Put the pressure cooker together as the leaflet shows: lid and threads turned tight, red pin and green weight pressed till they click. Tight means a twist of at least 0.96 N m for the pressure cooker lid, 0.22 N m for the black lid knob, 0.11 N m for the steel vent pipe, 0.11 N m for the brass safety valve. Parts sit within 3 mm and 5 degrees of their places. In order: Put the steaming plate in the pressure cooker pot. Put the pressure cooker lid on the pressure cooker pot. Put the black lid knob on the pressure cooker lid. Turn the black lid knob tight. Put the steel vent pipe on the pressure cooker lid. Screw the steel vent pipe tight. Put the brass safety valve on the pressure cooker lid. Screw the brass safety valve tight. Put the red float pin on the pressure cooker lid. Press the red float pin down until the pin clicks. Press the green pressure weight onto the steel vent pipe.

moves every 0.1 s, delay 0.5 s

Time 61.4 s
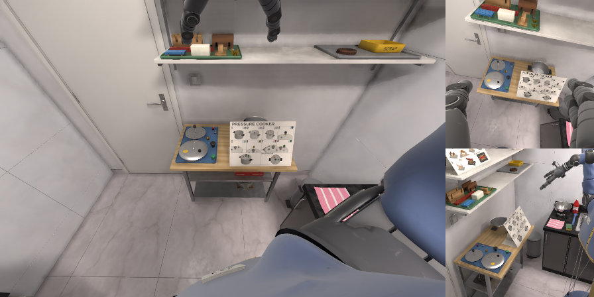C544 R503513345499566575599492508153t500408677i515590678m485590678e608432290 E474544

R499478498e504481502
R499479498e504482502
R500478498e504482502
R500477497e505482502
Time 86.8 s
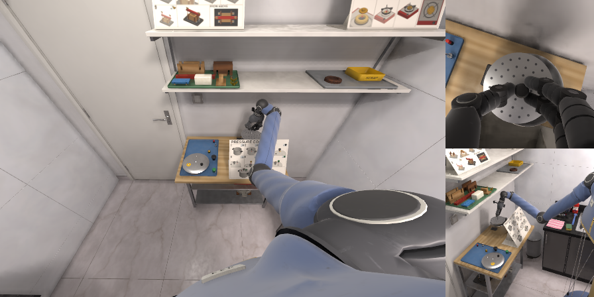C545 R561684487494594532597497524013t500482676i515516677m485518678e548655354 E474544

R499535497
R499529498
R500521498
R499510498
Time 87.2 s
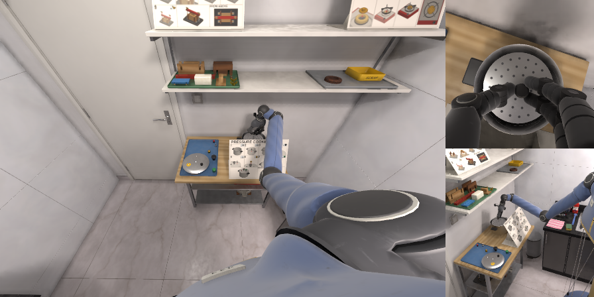C545 R563700487496595532597496524013t500482676i515516677m485518678e563659349 E474544

hold
hold
hold
hold
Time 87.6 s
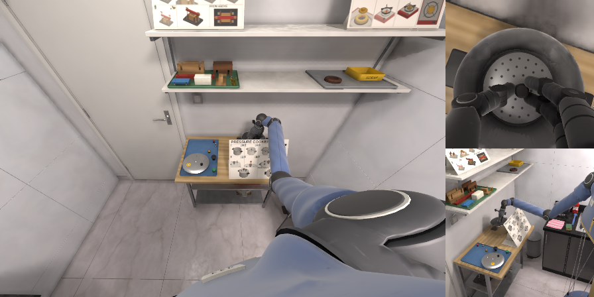C545 R563713487496595532597496524013t500482676i515516677m485518678e571661345 E474544

R499499499
R499502499499500499500
R499503498
R499502498499500499500
R499502498
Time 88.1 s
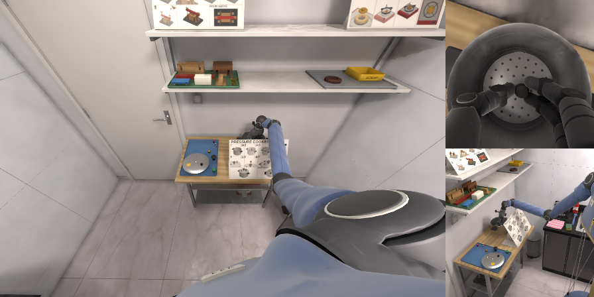C545 R563714487495595532597496524013t500482676i515516677m485518678e572661344 E474544

R499502499
R499502499
R499502499
R499502498
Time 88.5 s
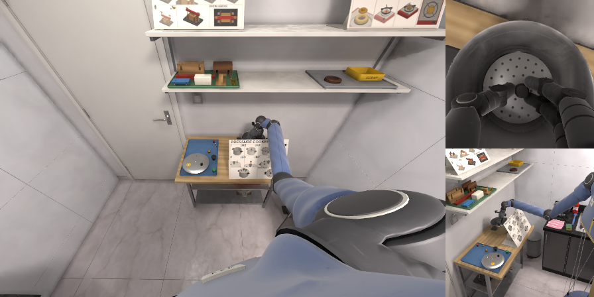C545 R563716487496595531597496524013t500482676i515516677m485518678e573661345 E474544

R499502498
hold
R500497498
hold
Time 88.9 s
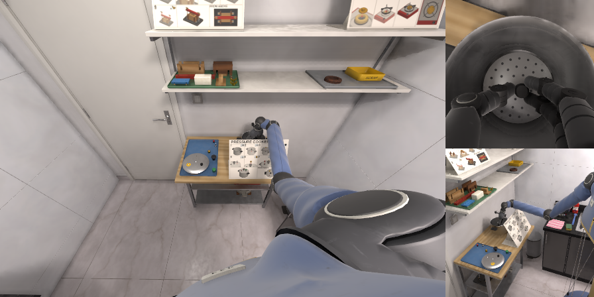C545 R563718487497595531597496524013t500482676i515516677m485518678e573660345 E474544

R499497498
hold
hold
hold
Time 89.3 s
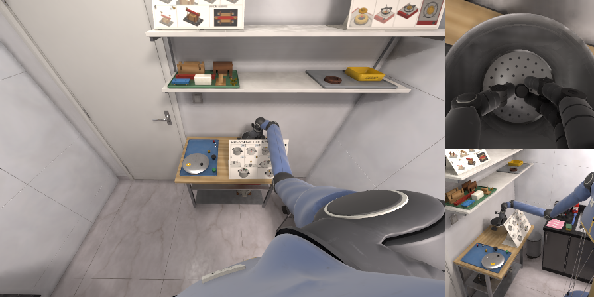C545 R563719487497595531597496524013t500482676i515516677m485518678e574661345 E474544

R499498499t500507497i500494498m500493498
Rt500501500i500499500m500499500
Rt500499500i500501500m500501500
Rt500498500i500503500m500503500
R499498498t500497500i500504500m500504500
Rt500493500i500507500m500506500
Rt500490500i500510500m500509500
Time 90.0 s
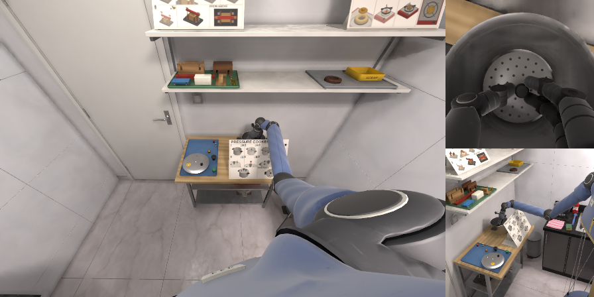C545 R563719487497595531597496524015t500481677i515517678m485519678e574661345 E474544

Rt500492500i500507500m500506500
hold
hold
hold
hold
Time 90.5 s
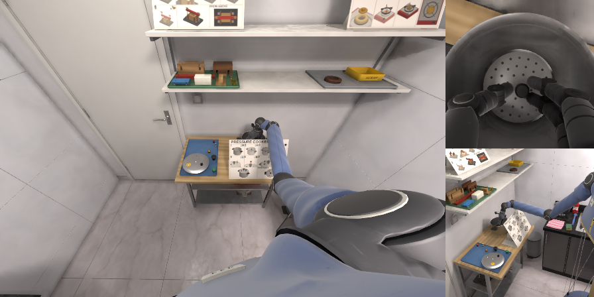C545 R563719487497595531597496524028t500474677i515524677m485525678e574661344 E474544

R500483497
R501467494
R499453493
R497449492500499500500
R491457492500494499500
R485472494500488499500t500496500i500505501m500505500e477490514
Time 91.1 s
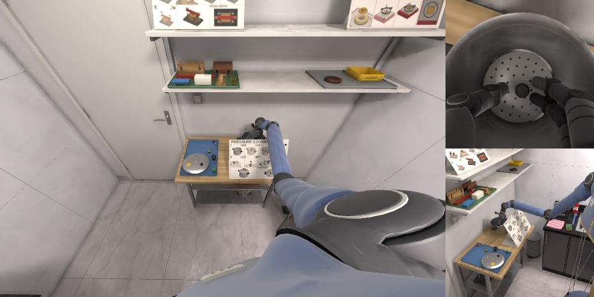C545 R563719487497595531597496524036t500470677i515528678m485528678e573661344 E474544

R482486496501480498500t500487500i500513501m500513500e483490512
R483494497502474497500t500480500i500521500m500521500e484493508
R478499496502469496500t500475500i500526500m500525500e481496506
R472499496503466496500t500473500i500528500m500527500e478494506
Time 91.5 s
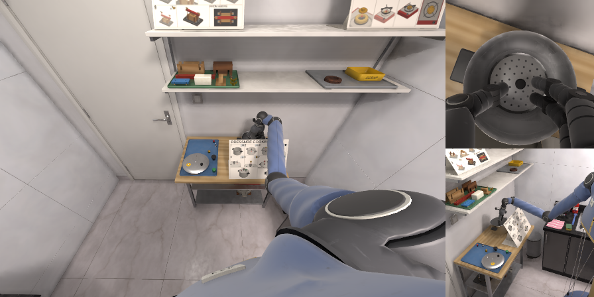C545 R563701484496595532597496525036t500470677i515528678m485528678e559661347 E474544

R469500496503465495500t500474500i500528500m500528500e479494506
R469500496503465494500t500474500i500527500m500527500e482494506
R470501496504465493500t500476500i500526499m500527499e485494505
R470500496504465493500i500518499e487495504
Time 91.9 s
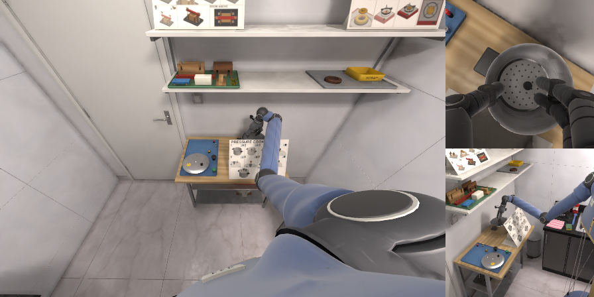C545 R556696483488594532584492554065t500455677i515542678m485543678e549659349 E474544

R468501496504466493500t500493500e488495503
R466501495504466492500t500494499e490496503
R463501494504466491500t500497499e492497503
R464501493504467491500e494496503
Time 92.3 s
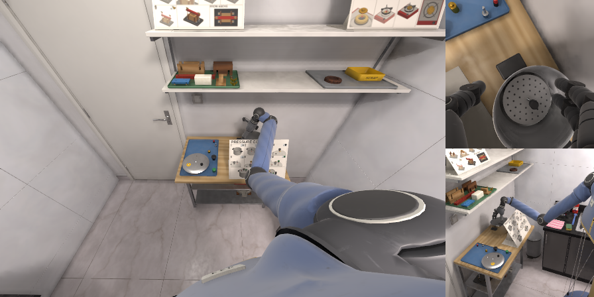C545 R543698482480594528545484588132t500422677i515577679m485577679e538657351 E474544

R464502492504466491500e495496502
R463503491504465491500e494498500
R465502490504466491500e495498501
R468502489504467491500e496498501
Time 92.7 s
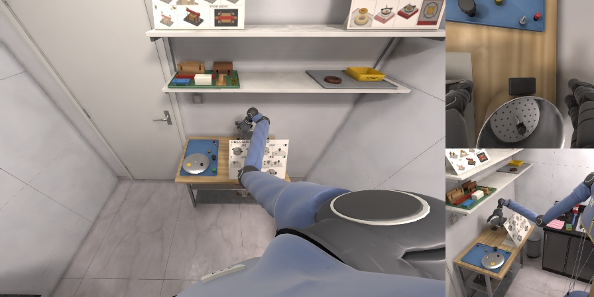C545 R529699481477595522495476597153t500409677i515591678m485591678e529656351 E474544

R471502490503466491500e498497502
R476502491502468492500e500496504
R486500494502480495500e503496505
Re506498505
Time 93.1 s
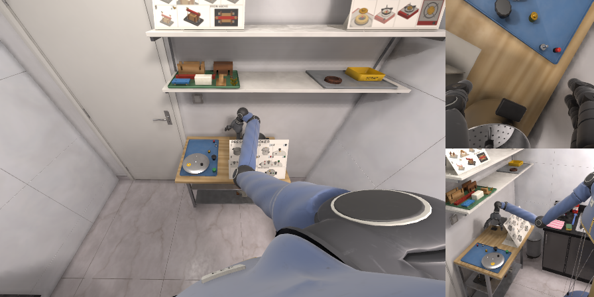C545 R514701478479596517446475580153t500408676i515591678m485591678e524655351 E474544

hold
hold
hold
R499497499500500500500
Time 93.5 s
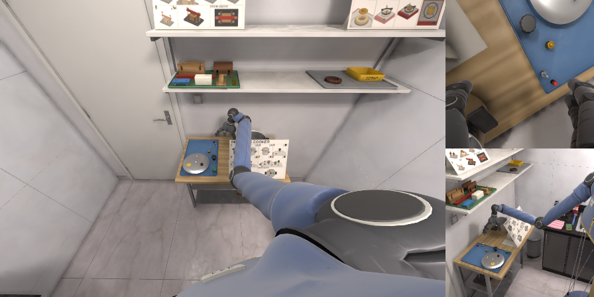C545 R504703474484598512413481545153t500408676i515591678m485591678e521655350 E474544

R495498497500492498500e506498503
R486500493502479495500e503498503
R479501490502469492500e501499502
R477502490502466491500e501499501
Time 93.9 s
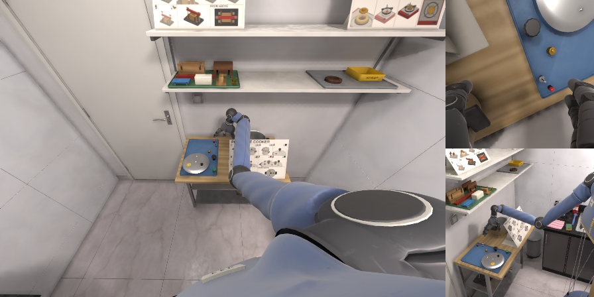C545 R503703474485598513412481543153t500408676i515591678m485591678e521654350 E474544

R476502489502466492500e500499501
R475503487501465492500e498498502
R473504486501465492500e497498500
R473504486500466493500e496497501
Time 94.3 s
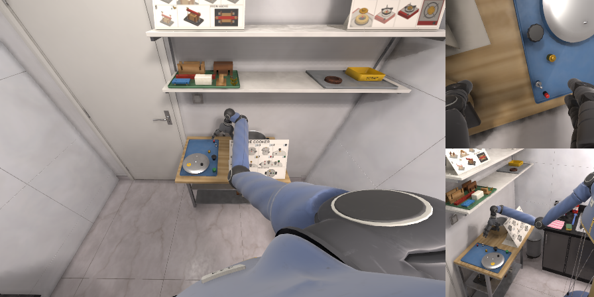C545 R499704472488599511403486518153t500408676i515591678m485591678e519654350 E474544

R472504485499465494500e494496502
R471503486499465494500e494495503
R471503486498465494500e495495503
R472504486498465495500e494494504
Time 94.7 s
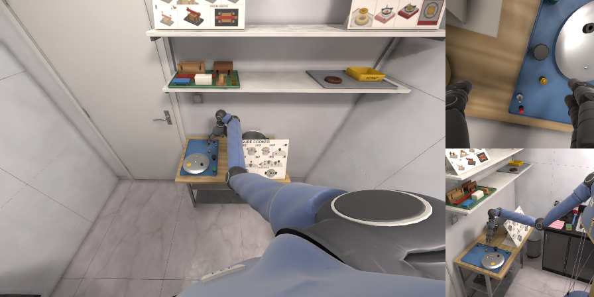C545 R489706468495600508405498468153t500408676i515591678m485591678e516655349 E474544

R472503486497465496500e493493505
R473504486497466496500e493493505
R472503486496466496500e493491506
R472503486496466497500e493490507
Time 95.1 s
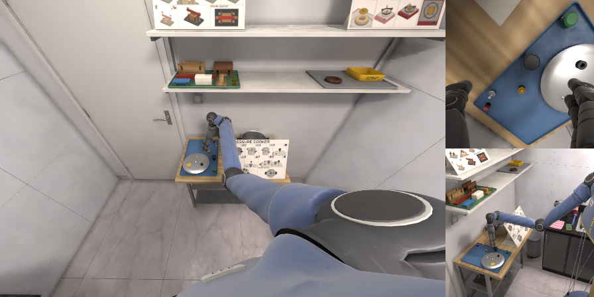C545 R477708462500600505434504425153t500408676i515591678m485591678e512654347 E474544

R472503486495465497500e492489507
R473504486495464498500e492488509
R473503486495465498500e492486510
R472503486494466499500e492483512
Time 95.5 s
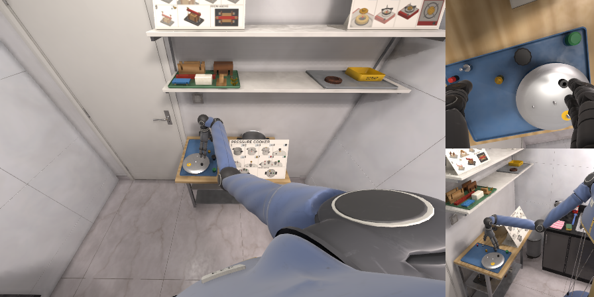C545 R466711457505600502479502402153t500408676i515591678m485591678e507652347 E474544

R473504486494466499500e492483512
R474503487494467500500e493482513
R476502488494470500500e494479516
R479502489494474500500
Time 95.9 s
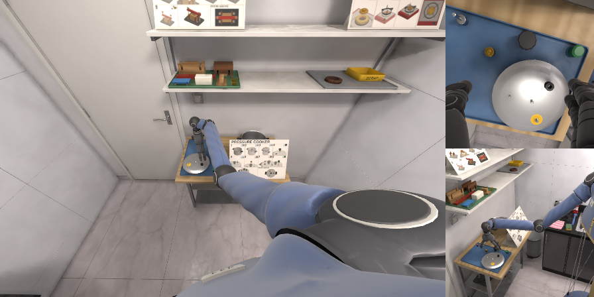C545 R454713452508600498531495405153t500408676i515591678m485591678e502649348 E474544

R486500491496481500500
R494498494498491501500
hold
hold
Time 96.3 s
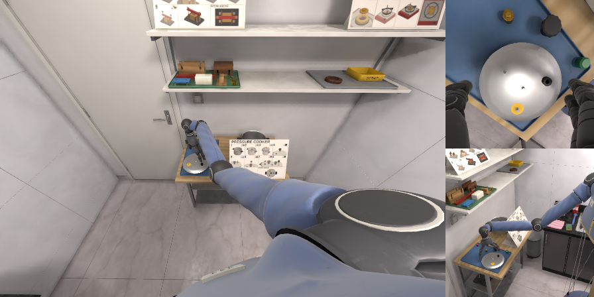C545 R443716447511599493571487431153t500408676i515591678m485591678e497642352 E474544

Rt500498499i500501499m500501499
Rt500491495i500509495m500509495
Rt500482488i500519489m500519489
Rt500477483i500524485m500524485
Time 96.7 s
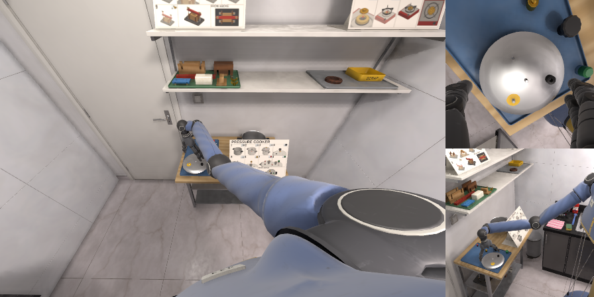C545 R440716445512599492582485445153t500408676i515591678m485591678e496638354 E474544

Rt500481485i500520486m500520486
hold
hold
hold
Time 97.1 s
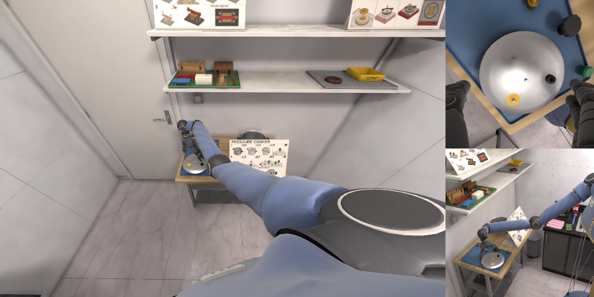C545 R440716445512599491582485445153t500400672i515598674m485598674e496638354 E474544

hold
R500506497t500509508i500491506m500491506
R501514497500499500500t500512511i500487509m500487509
R503518497t500512510
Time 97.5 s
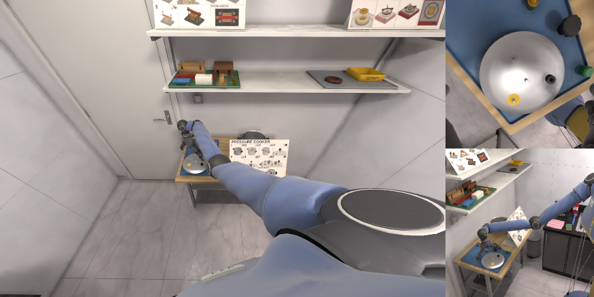C545 R440716445512599491582485445153t500381657i515617661m485617661e496638354 E474544

R502517498501499500500t500506505i500492506m500492506
R501517498t500503502i500497502m500497502
R500516497t500507504i500494503m500494503
R503515495t500502502i500499501m500499501
R506513494t500501501
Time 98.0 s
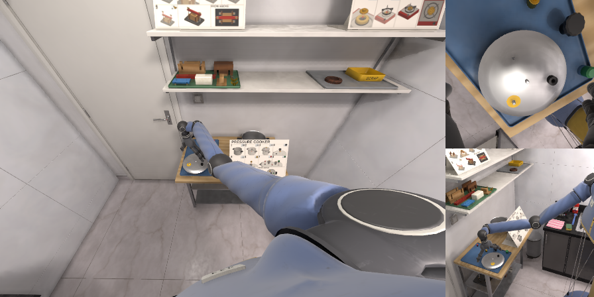C545 R440721445513599491582485445153t500390665i515609667m485608667e499638356 E474544

R506511494m500501499
R504509496
R502505496
Rt500503501
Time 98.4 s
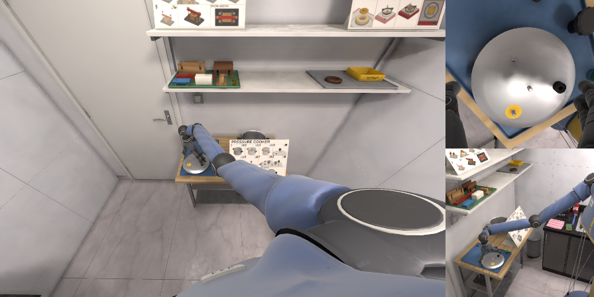C545 R440729444513599492582485446153t500397669i515602671m485602671e502639357 E474544

Rt500504502
Rt500505502
Rt500503501i500493504m500498502
Rt500501501i500485507m500490507
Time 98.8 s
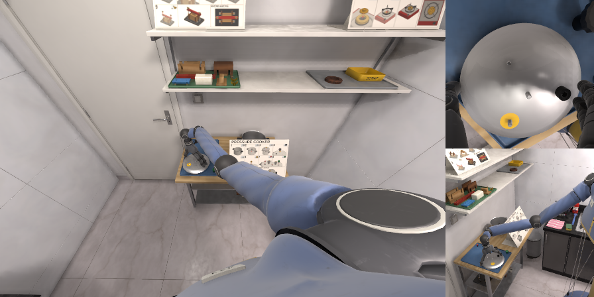C545 R443734444513599493583485446153t500393668i515603671m485602671e505642356 E474544

R499497497t500499500i500485507
R498496498i500486505m500487506
R496496499m500486504
R496496499m500492503
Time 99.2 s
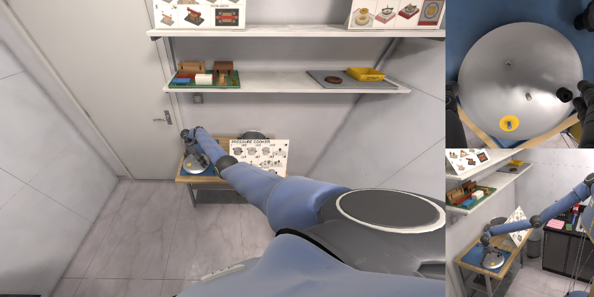C545 R443734443512599493583486445153t500393667i515602672m485602671e505642356 E474544

R495497499i500492502m500491502
R496497499t500508504i500492503m500492503
Rt500519509i500483506m500482506
Rt500530512i500474507m500473508
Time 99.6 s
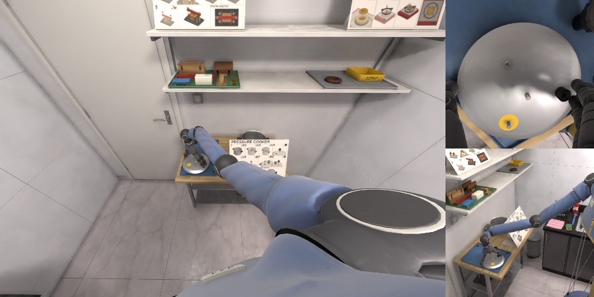C545 R442733444514599492582484445153t500392667i515592676m485594676e504640357 E474544

Rt500531512i500471507m500469508
Rt500533512i500470505m500467507
Rt500534512i500469505m500466506
Ri500470504
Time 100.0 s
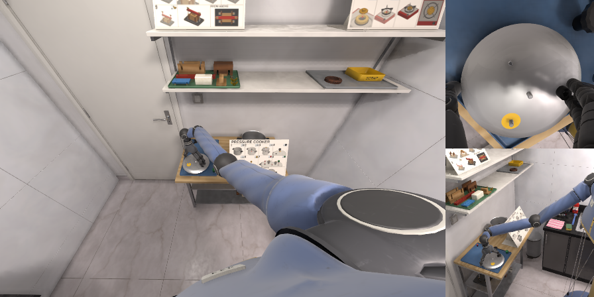C545 R441733444514599492582484445153t500397670i515588678m485590677e503639358 E474544

hold
R498498498t500533511i500472504m500468505
R498490497t500532511i500473505m500469506e497497501
R498478498t500530511i500475505m500471506e493496500
